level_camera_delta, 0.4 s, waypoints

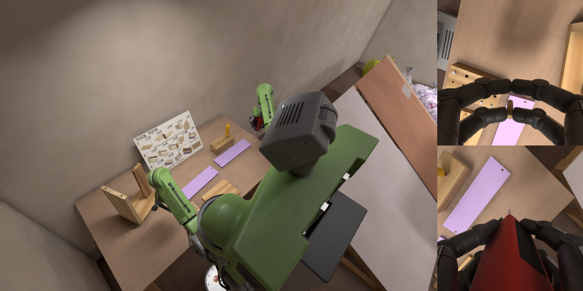R 275 858 972, 2 100 4, 100 -2 -7, 21, tips 19 -18 145, 18 19 146, -18 16 145, -18 -16 145. L -216 967 470, 0 100 -1, -90 0 43, 0, tips 19 7 130, 18 -5 130, -18 -9 131, -18 10 130. Base. Camera 1158, 3 74 68, 100 -3 0

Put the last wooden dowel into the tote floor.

R500465499500500500485t497534480i509451466m507452460r508548461 L498461501501499500500t500499499i500503498m500505497r500495497 B500500500
